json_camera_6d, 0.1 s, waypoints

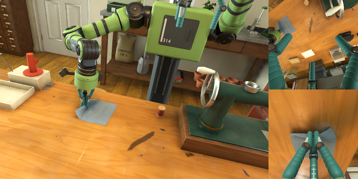R -200 55 695, -21 81 54, -31 -58 75, 4. L 139 -163 439, -13 83 53, 98 20 -7, 102. Camera 472, 13 -83 -53
{"right": {"position": [-0.200, 0.055, 0.695], "rotation": [-0.927, 0.006, -0.375, -0.308, -0.582, 0.753], "gripper": 0.004}, "left": {"position": [0.139, -0.163, 0.439], "rotation": [0.169, -0.511, 0.843, 0.976, 0.203, -0.073], "gripper": 0.102}}

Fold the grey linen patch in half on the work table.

{"right": {"position": [-0.173, 0.039, 0.679], "rotation": [-0.896, -0.084, -0.436, -0.290, -0.633, 0.718], "gripper": 0.003}, "left": {"position": [0.139, -0.163, 0.439], "rotation": [0.169, -0.511, 0.843, 0.976, 0.204, -0.072], "gripper": 0.102}}
